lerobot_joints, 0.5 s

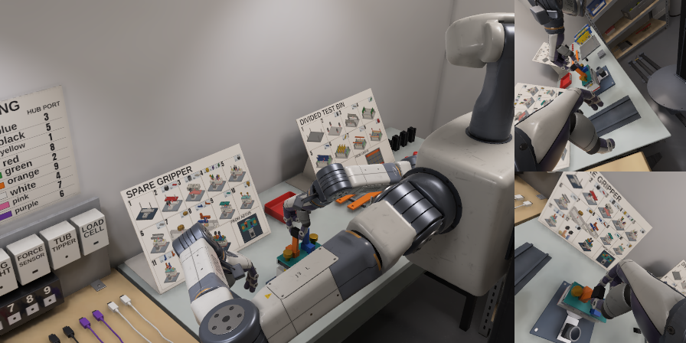R joints 48 14 -73 109 15 -100 76, 480 29 177, -1 0 -100, 100 -3 -1, 8, tips 15 29 124, 16 60 125, 7 45 63, -10 42 56, -22 42 50. L joints 25 71 -41 107 103 -64 -66, 415 297 168, 0 0 -100, -8 100 0, 67, tips 15 -6 124, 24 -88 126, 7 -88 126, -10 -40 66, -22 -39 59. Torso joints 818. Base. Camera -325 947 1059, 63 -60 -50, -69 -72 0
{"right_j1.pos": 48.0, "right_j2.pos": 14.1, "right_j3.pos": -72.9, "right_j4.pos": 108.7, "right_j5.pos": 14.8, "right_j6.pos": -99.5, "right_j7.pos": 76.3, "right_grip.pos": 9, "right_thumb_x.pos": 15.3, "right_thumb_y.pos": 29.0, "right_thumb_z.pos": 124.1, "right_index_x.pos": 15.5, "right_index_y.pos": 60.2, "right_index_z.pos": 125.5, "right_middle_x.pos": 6.9, "right_middle_y.pos": 44.5, "right_middle_z.pos": 63.0, "right_ring_x.pos": -9.9, "right_ring_y.pos": 42.2, "right_ring_z.pos": 55.8, "right_little_x.pos": -21.7, "right_little_y.pos": 41.6, "right_little_z.pos": 50.5, "left_j1.pos": 25.5, "left_j2.pos": 70.8, "left_j3.pos": -40.8, "left_j4.pos": 107.4, "left_j5.pos": 102.9, "left_j6.pos": -63.7, "left_j7.pos": -65.9, "left_grip.pos": 70, "left_thumb_x.pos": 15.0, "left_thumb_y.pos": -5.8, "left_thumb_z.pos": 124.3, "left_index_x.pos": 24.0, "left_index_y.pos": -87.9, "left_index_z.pos": 125.5, "left_middle_x.pos": 6.7, "left_middle_y.pos": -88.1, "left_middle_z.pos": 125.6, "left_ring_x.pos": -9.7, "left_ring_y.pos": -40.5, "left_ring_z.pos": 65.7, "left_little_x.pos": -21.7, "left_little_y.pos": -38.7, "left_little_z.pos": 59.3, "t1.pos": 817.5, "forward.pos": 0.0, "left.pos": 0.0, "turn_left.pos": 0.0}

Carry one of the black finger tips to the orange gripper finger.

{"right_j1.pos": 48.2, "right_j2.pos": 14.2, "right_j3.pos": -72.6, "right_j4.pos": 109.0, "right_j5.pos": 15.1, "right_j6.pos": -99.8, "right_j7.pos": 76.1, "right_grip.pos": 0, "right_thumb_x.pos": 19.6, "right_thumb_y.pos": 63.5, "right_thumb_z.pos": 109.3, "right_index_x.pos": 22.1, "right_index_y.pos": 27.6, "right_index_z.pos": 108.3, "right_middle_x.pos": 6.9, "right_middle_y.pos": 44.6, "right_middle_z.pos": 63.0, "right_ring_x.pos": -10.4, "right_ring_y.pos": 41.8, "right_ring_z.pos": 56.4, "right_little_x.pos": -21.0, "right_little_y.pos": 40.8, "right_little_z.pos": 51.1, "left_j1.pos": 25.5, "left_j2.pos": 70.8, "left_j3.pos": -40.8, "left_j4.pos": 107.4, "left_j5.pos": 102.9, "left_j6.pos": -63.7, "left_j7.pos": -65.9, "left_grip.pos": 70, "left_thumb_x.pos": 15.1, "left_thumb_y.pos": -5.9, "left_thumb_z.pos": 124.4, "left_index_x.pos": 23.9, "left_index_y.pos": -88.3, "left_index_z.pos": 125.5, "left_middle_x.pos": 6.6, "left_middle_y.pos": -88.6, "left_middle_z.pos": 125.6, "left_ring_x.pos": -9.8, "left_ring_y.pos": -40.5, "left_ring_z.pos": 65.9, "left_little_x.pos": -21.5, "left_little_y.pos": -38.7, "left_little_z.pos": 59.3, "t1.pos": 817.5, "forward.pos": 0.0, "left.pos": 0.0, "turn_left.pos": 0.0}
